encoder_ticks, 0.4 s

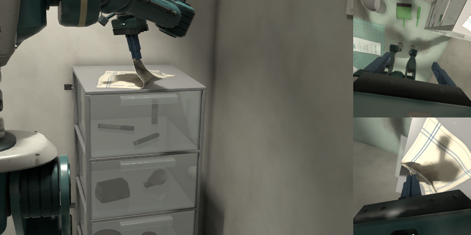R joints 60 54 -49 82 -123 108 -105, 503 -441 312, -2 -24 -97, 85 50 -14, 2. L joints 117 5 -93 96 -64 87 -90, 347 -65 467, 0 0 -100, 0 -100 0, 110. Torso joints 434. Camera -919 -105 564, 91 -30 -29, -31 -95 4
2726,2666,1490,2984,650,3274,851,2,3375,2103,992,3141,1324,3037,1024,110,434

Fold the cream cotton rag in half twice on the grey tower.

2756,2662,1388,3033,603,3270,748,4,3375,2103,992,3141,1324,3037,1023,110,433
